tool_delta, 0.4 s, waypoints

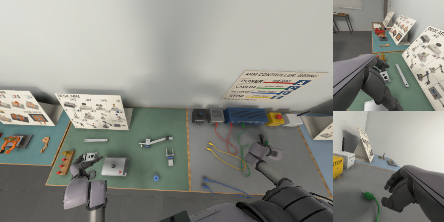R 713 802 87, 45 86 22, 85 -35 -39, 21, tips 15 29 124, 22 65 126, 5 65 125, -11 40 66, -27 38 59. L -416 663 22, 11 79 60, 99 -15 2, 96, tips 15 12 123, 26 -105 124, 5 -106 125, -16 -106 122, -40 -102 103. Base. Head -18 65. Camera 1656, 0 91 42, 100 0 0

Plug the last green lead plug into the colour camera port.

R532500527500466501501t500499500i500500500m500500500r500500500l500501500 L500500500t500500500 B500500500
